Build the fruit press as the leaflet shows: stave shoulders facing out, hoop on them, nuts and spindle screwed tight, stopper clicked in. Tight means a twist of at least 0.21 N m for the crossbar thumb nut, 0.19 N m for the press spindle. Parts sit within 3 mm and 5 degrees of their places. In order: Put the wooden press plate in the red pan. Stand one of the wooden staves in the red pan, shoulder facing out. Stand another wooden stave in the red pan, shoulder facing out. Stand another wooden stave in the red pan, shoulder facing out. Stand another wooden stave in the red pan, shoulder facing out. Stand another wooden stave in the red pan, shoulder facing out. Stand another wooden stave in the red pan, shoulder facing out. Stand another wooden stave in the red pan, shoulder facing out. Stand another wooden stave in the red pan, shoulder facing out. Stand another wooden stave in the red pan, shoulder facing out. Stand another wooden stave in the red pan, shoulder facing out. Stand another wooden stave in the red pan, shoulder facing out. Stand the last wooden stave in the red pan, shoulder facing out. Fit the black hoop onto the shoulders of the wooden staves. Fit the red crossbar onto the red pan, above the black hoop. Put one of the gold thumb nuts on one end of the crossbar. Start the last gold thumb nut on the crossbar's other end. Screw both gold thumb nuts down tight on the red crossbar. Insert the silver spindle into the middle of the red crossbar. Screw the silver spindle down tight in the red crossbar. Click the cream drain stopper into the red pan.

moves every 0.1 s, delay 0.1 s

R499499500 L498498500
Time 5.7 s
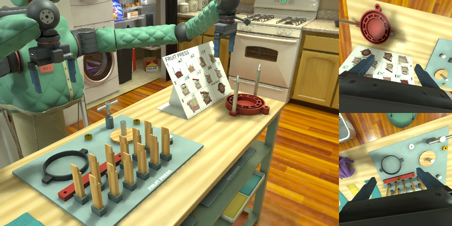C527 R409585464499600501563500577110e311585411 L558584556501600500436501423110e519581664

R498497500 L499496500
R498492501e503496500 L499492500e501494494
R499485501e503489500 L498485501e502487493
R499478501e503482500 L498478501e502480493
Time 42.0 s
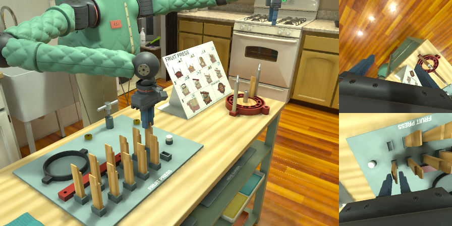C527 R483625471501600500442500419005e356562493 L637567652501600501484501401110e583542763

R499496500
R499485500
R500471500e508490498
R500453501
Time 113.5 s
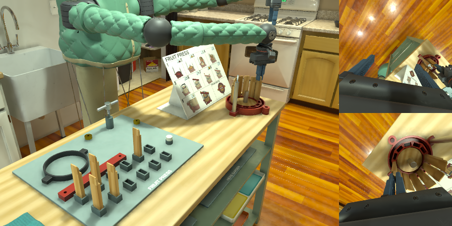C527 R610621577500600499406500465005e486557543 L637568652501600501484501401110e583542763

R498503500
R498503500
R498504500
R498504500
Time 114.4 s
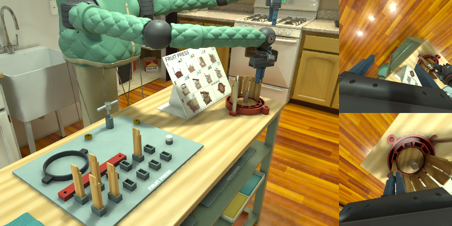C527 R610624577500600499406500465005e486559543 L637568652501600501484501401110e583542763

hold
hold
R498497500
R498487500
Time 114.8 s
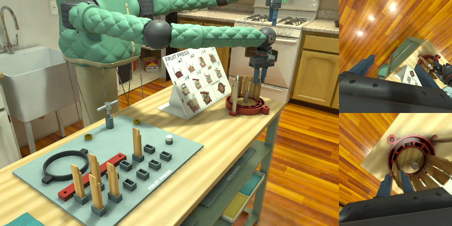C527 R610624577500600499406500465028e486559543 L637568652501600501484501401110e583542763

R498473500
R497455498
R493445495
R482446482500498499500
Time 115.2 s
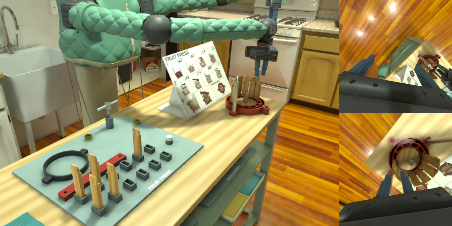C527 R609609576500600499406500465028e484551541 L637568652501600501484501401110e583542763

R470456468500497500500
R460472456501496500500
R457483454501495500500
R455492451500495500500
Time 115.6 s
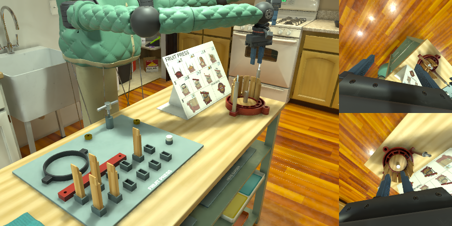C527 R595596561501600500409501460028e470544526 L637567652501600501484501401110e583542763

R455495451500495501500
R456497453500495501500
R454498451500495501500
R453498451500495500500
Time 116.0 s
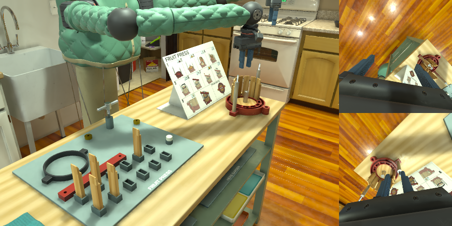C527 R578595541501600499412500453028e451544512 L637568652501600500484501401110e583542763

R454498451500495500500
R455498451500495500500
R454498450500495501500
R455498451500495501500
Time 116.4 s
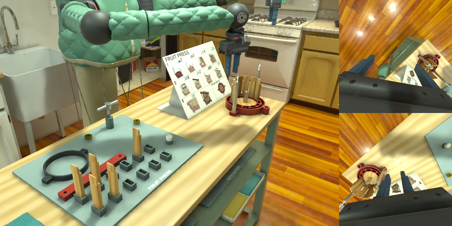C527 R559594520501600499415500447028e431545501 L637567652501600501484501401110e583542763

R456497452500495500500e465500487
R455497450500495500500
R455496451500495500500
R455498452500496500500
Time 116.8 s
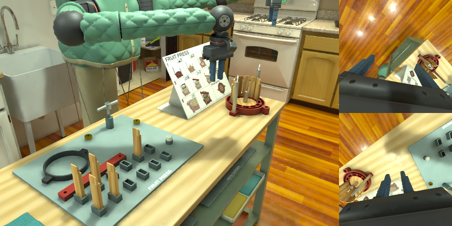C527 R542594500501600499419500441028e412545495 L637567652501600501484501401110e583542763

R454499451500496500500
R455499451500495501500
R454498449500495501500
R456498451500495500500e472501497
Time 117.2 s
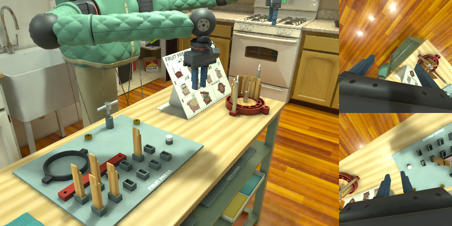C527 R523594479501600500424500435028e395547492 L637567652501600501484501401110e583542763

R456498452500495500500
R454497451500495500500
R455497453500495500500
R454497452499495500500
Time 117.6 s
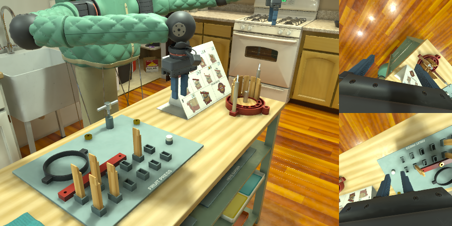C527 R505593458501600500429501430028e380547491 L637567652501600501484501401110e583542763

R455498452499495500500
R455498452500495500500e484500501
R456498453500495500500
R455498452500495500500
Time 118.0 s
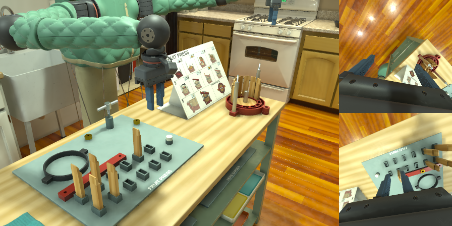C527 R487593438501600500434501425028e369547491 L637567652501600501484501401110e583542763

R456501453499495500500
R456505452499495500500
R457513454499496500500
R465527462500496500500
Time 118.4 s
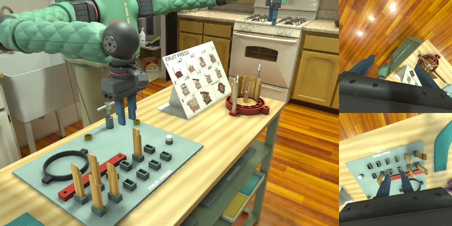C527 R469596418501600500439501421028e363549491 L637567652501600501484501401110e583542763

R473541470
R485551483499498501500e513517498
R494555494e513519499
R500545501e515516498
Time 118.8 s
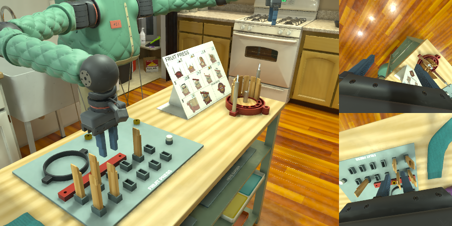C527 R462616409500600500442500419028e363555491 L637567651501600501484501401110e583542763

R500530502
R500514502
R500503502
hold
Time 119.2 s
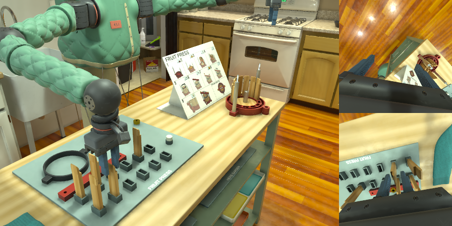C527 R462625409500600499442500419028e364557491 L637567651501600501484501401110e583542763

hold
hold
hold
R501498502
hold
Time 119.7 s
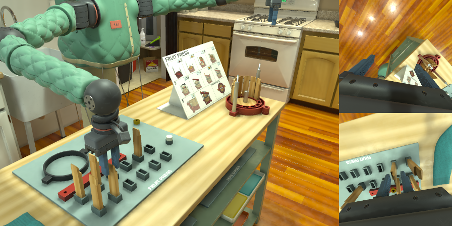C527 R462625409500600499442500419028e364558491 L637567652501600501484501401110e583542763

hold
R500498502
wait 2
R499498501500500500472
hold
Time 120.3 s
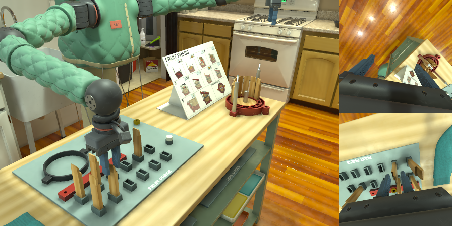C527 R463625409500600499442500419028e364558491 L637567652501600501484501401110e583542763

hold
R500498502
hold
hold
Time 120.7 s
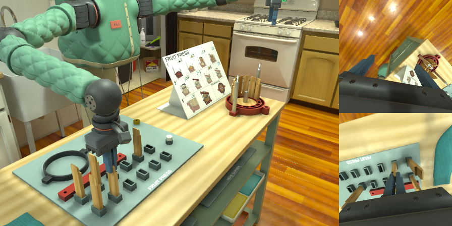C527 R463625409500600499442500419005e364558491 L637567652501600501484501401110e583542763

R500492501
R500480501
R500463501
R499448502
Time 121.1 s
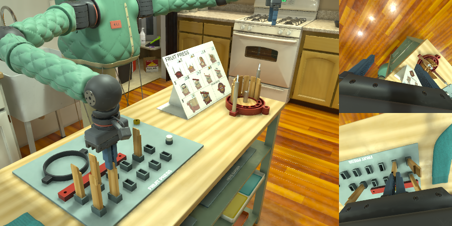C527 R463618409500600499442500419005e363555491 L637567651501600501484501401110e583542763

R505440508500502500500
R516442519500504500500
R528452531500506500500
R537462540500507500500e522486498
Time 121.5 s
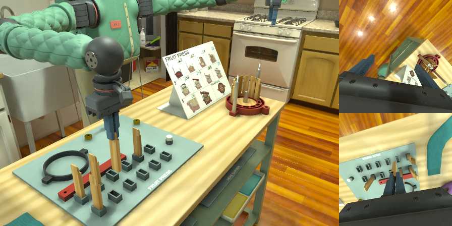C527 R469596416501600499438500422005e364549491 L637567652501600501484501401110e583542763

R540474544500508500500
R543480547501509500500
R544484549501510500500
R545486549500510500500
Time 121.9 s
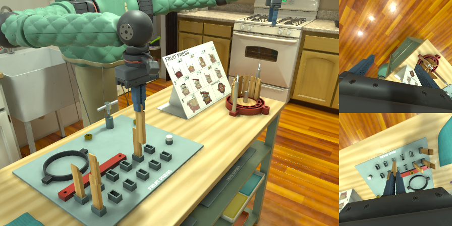C527 R486587435501600499428500430005e371545491 L637567652501600501484501401110e583542763

R544488548500509500500
R545487549500509500500e538494500
R544487548501509500500e540492501
R544487549501510500500
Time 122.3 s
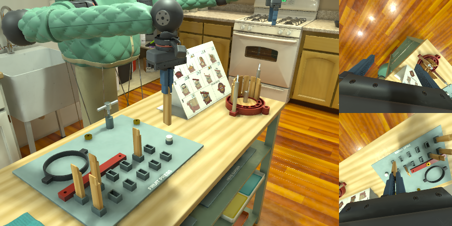C527 R505582454500600499420500441005e382542491 L637568652501600501484501401110e583542763

R543487548500510500500
R543488549500509499500
R542488547500509499500
R543488548500510500500
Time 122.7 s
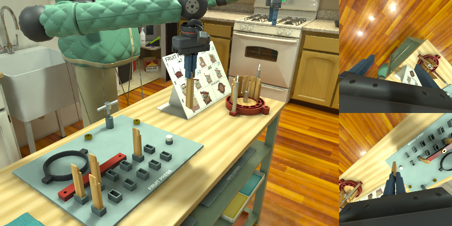C527 R523578474500600499412500452005e396540492 L637568652501600501484501401110e583542763

R544487549500510500500e552494509
R544488548501509500500e551494511
R543488548501509499500e552493513
R543488548500509499500
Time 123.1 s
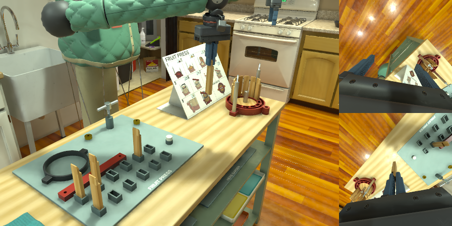C527 R542574494500600500406500465005e414536496 L637568652501600501484501401110e583542763

R542487546500510499500
R543487548500510500500
R542488548500510500500
R542488547500509500500
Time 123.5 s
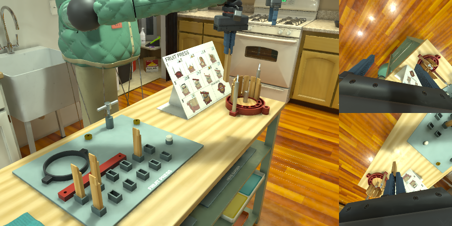C527 R560569514500600499402500479005e433532503 L637568652501600501484501401110e583542763

R542488547500509499500
R542488548500509499500
R542488548500510499500
R542488547500510500500
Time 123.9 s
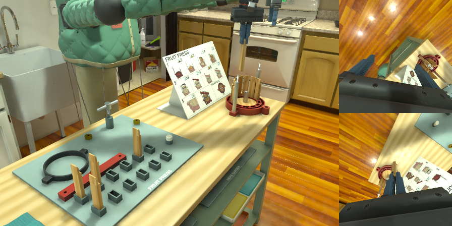C527 R578565534500600499400500492005e452529514 L637568652501600501484501401110e583542763

R542489546500509500500
R542490547500509499500
R542494546500509499500
R543499548500510499500
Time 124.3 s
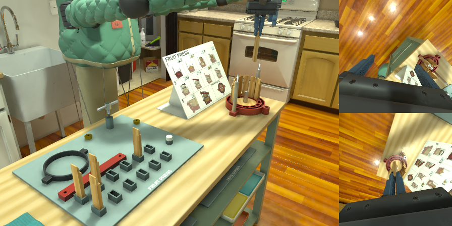C527 R596561553500600500400500506005e471526530 L637568652501600501484501401110e583542763

R539512543499509500500
R531529535499507499500
R520546524500505499500
R508556509
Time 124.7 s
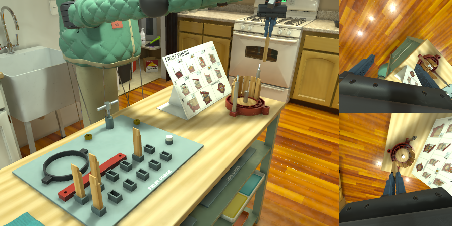C527 R610572569500600499401500516005e484531543 L637568652501600500484501401110e583542763

R500562501
R497565498
R497563500
R498559501
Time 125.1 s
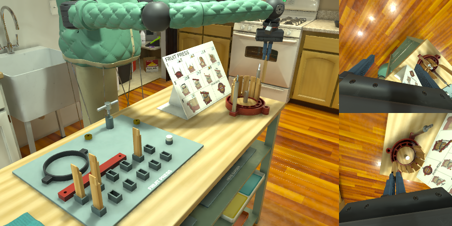C527 R610599569500600499401500517005e484545541 L637567652501600501484501401110e583542763

R498552502
R498539501
R498524499
R498509499
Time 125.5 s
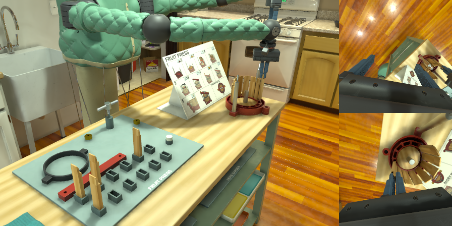C527 R610617569500600499401500517005e485554541 L637568652501600501484501401110e583542763

hold
hold
R499497500
hold
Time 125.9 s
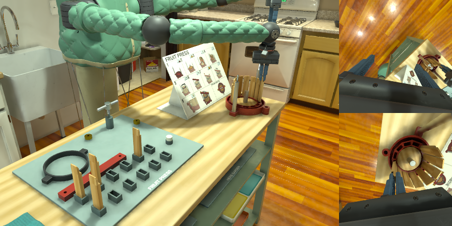C527 R610618569500600499401500517005e485554541 L637567652501600501484501401110e583542763

R498498498
hold
R497498498
R497499500
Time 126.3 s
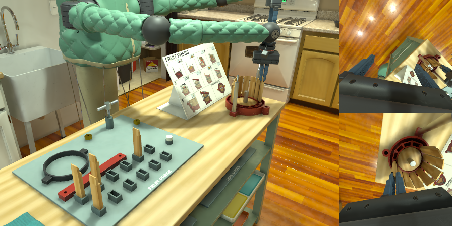C527 R610618568500600499401500517005e484554541 L637568652501600501484501401110e583542763

R498501500
R498503500
R498504500
R498503500
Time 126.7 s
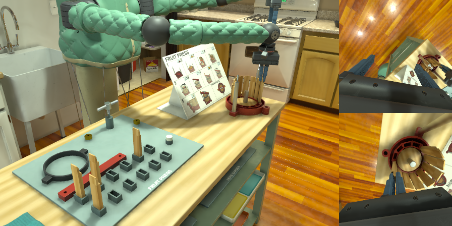C527 R610619568500600499401500517005e484555541 L637568652501600501484501401110e583542763

R499503500
R499503500
R498504500
R498503500500500499500
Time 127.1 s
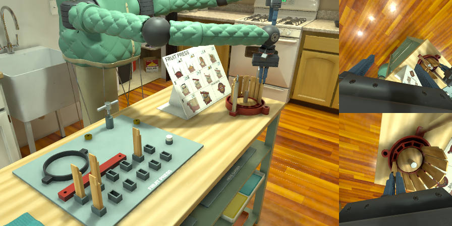C527 R610621568500600499401500517005e484556541 L637568652501600501484501401110e583542763

R498504500
R499504500
R499504500
R499502500
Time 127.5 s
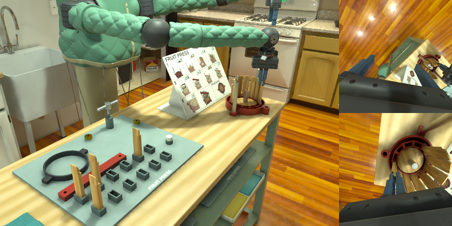C527 R610623568500600499401500517005e484558541 L637567652501600501484501401110e583542763

hold
R498499500
hold
hold
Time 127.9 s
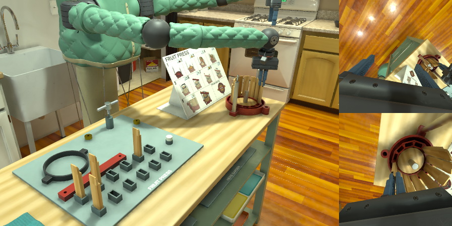C527 R610624568500600499401501517005e484558541 L637568652501600501484501401110e583542763

hold
hold
R497498499
hold
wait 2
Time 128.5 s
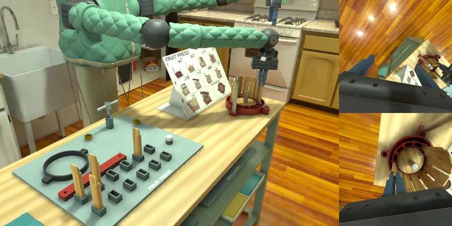C527 R610624568501600500401501517005e484558541 L637568652501600501484501401110e583542763

R498499499500500500523
hold
hold
R498498500
hold
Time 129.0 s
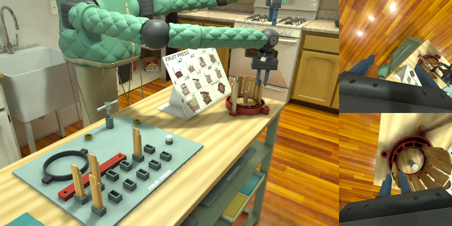C527 R610624568501600500401501517028e484558540 L637568652501600501484501401110e583542763

hold
R498494500
R498482500
R498468499
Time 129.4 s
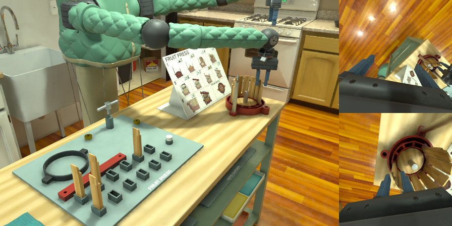C527 R610623568501600500401501517028e484557540 L637568652501600501484501401110e583542763

R496453498
R490444492500499500500
R476450481500496500500
R463463469500493500500e478482476
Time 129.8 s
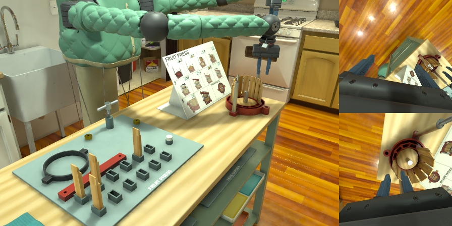C527 R607604566501600499401501516028e479546535 L637568652501600500484501401110e583542763

R455476460500491500500e469490469
R452484457500491501500
R451492456500491501500
R450494456500491500500
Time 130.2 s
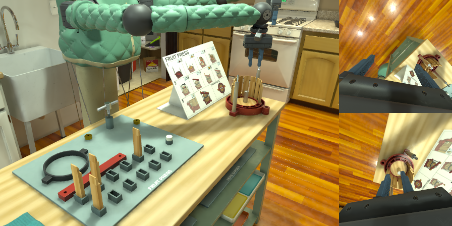C527 R590595550501600499400501503028e461542519 L637567652501600501484501401110e583542763

R449496457500490500500
R450497458501490501500
R449498457501490501500
R450499457500491500500
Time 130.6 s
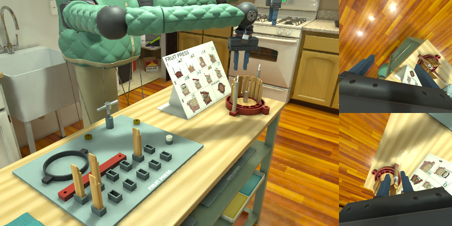C527 R570594532501600499401501489028e440543506 L637567652501600500484501401110e583542763

R450499456500491500500
R450498456500491501500
R451497458500491501500e460503486
R451497457500491500500e460500488
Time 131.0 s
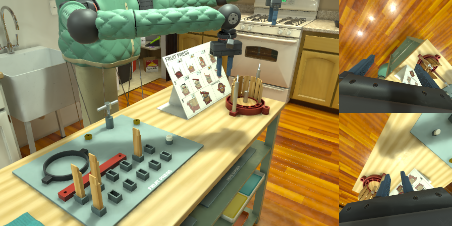C527 R550594514501600499403501476028e419543497 L637567652501600501484501401110e583542763

R449497456500490500500e459503489
R450498457500490501500e459507491
R451497458500491500500e464504493
R450499457500491500500
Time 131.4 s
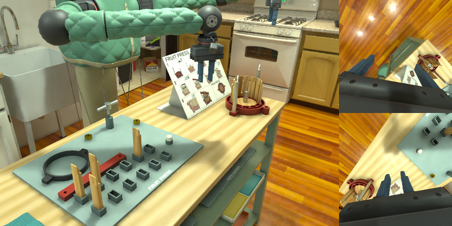C527 R530593496501600499407500463028e398544492 L637567652501600500484501401110e583542763

R450498456500491500500
R452497458500491500500
R451498457500491500500
R450498456500490501500e468502500
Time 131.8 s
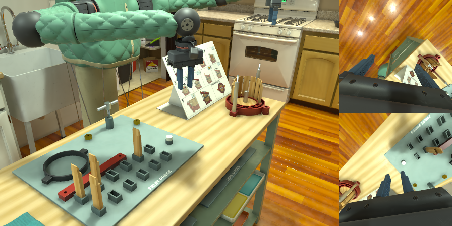C527 R510593478501600500413501451028e379545491 L637567652501600501484501401110e583542763

R451498457500491501500e471501501
R451498458499491500500e471502502
R451499458499491500500
R451498458500491500500
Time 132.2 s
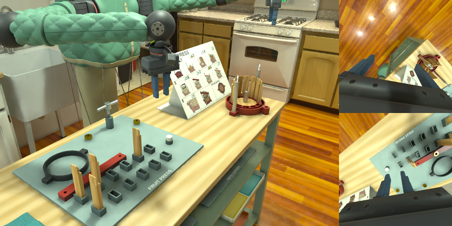C527 R490593459501600499420500439028e363546492 L637568652501600501484501401110e583543763

R451496457500491500500
R450498457500491500500
R450499456499490500500e483500503
R451503457499490500500
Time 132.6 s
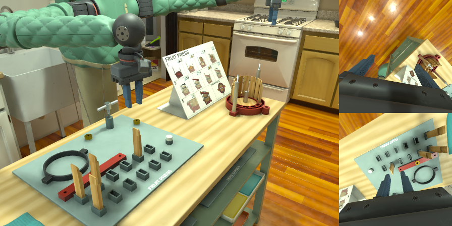C527 R470593441501600500429501429028e351547494 L637567652501600501484501401110e583543763

R453508459499491500500
R455518462500492501500
R464531469500493501500
R474544478500495500500
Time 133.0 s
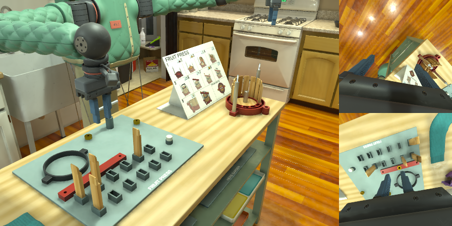C527 R452598424501600500439500421028e344550495 L637567652501600501484501401110e583542763

R487553489
R496552498499499500500e510513497
R500540502
R500524502
